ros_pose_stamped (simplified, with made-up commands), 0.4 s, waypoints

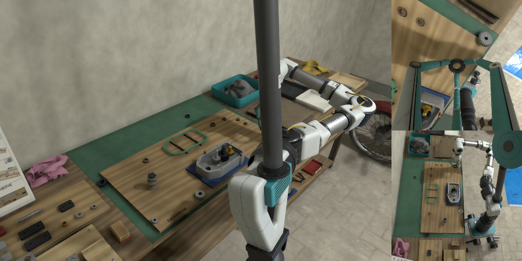R 297 -542 83, 0 0 -100, -98 19 0, 37, tips 0 -25 198, 22 13 199, -22 13 199. Base. Camera -138 632 872, 48 -67 -56, -80 -60 3
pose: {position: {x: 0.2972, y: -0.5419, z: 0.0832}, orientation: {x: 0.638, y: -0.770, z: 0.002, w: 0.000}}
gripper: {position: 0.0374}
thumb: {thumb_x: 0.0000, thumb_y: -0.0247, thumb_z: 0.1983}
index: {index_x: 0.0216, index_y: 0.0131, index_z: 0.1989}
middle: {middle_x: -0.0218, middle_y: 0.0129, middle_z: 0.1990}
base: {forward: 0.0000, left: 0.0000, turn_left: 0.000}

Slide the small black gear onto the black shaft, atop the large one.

pose: {position: {x: 0.3268, y: -0.3877, z: 0.1398}, orientation: {x: 0.655, y: -0.756, z: -0.005, w: 0.005}}
gripper: {position: 0.0228}
thumb: {thumb_x: 0.0000, thumb_y: -0.0075, thumb_z: 0.1933}
index: {index_x: -0.0042, index_y: -0.0012, index_z: 0.1899}
middle: {middle_x: 0.0037, middle_y: -0.0006, middle_z: 0.1900}
base: {forward: 0.0000, left: -0.0001, turn_left: 0.000}
